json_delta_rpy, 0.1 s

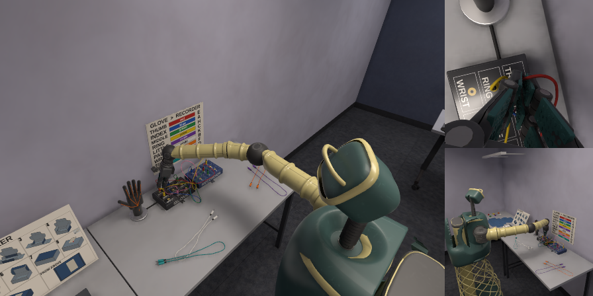R 1018 26 95, 13 26 -96, 89 -46 -1, 5. Base. Camera -9 565 1152, 58 -58 -58, -70 -72 3

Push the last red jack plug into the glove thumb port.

{"arm": {"position": {"x": -0.2, "y": 0.6, "z": -1.4}, "grip": 0.01}}
